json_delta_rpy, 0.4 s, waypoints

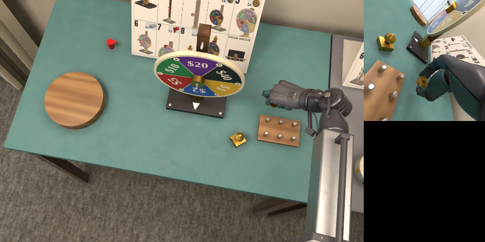R 807 -145 77, 23 -1 -97, 49 86 11, 25, tips 15 25 122, 24 64 123, 7 67 123, -8 28 65, -17 31 57. Base. Camera 422 194 1131, 32 -3 -95, -11 -99 0

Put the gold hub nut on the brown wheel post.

{"arm": {"position": {"x": -10.9, "y": 45.6, "z": 13.8}, "rotation": {"roll": -0.5, "pitch": -17.5, "yaw": 1.0}, "grip": 0.11, "thumb": {"thumb_x": 1.1, "thumb_y": 21.9, "thumb_z": -7.0}, "index": {"index_x": -1.3, "index_y": -8.8, "index_z": -1.9}, "middle": {"middle_x": -1.2, "middle_y": -11.9, "middle_z": -3.9}, "ring": {"ring_x": -0.9, "ring_y": 1.5, "ring_z": -2.3}, "little": {"little_x": 1.0, "little_y": 0.1, "little_z": -0.1}}, "base": {"forward": 0.0, "left": -0.2, "turn_left": 0.0}}
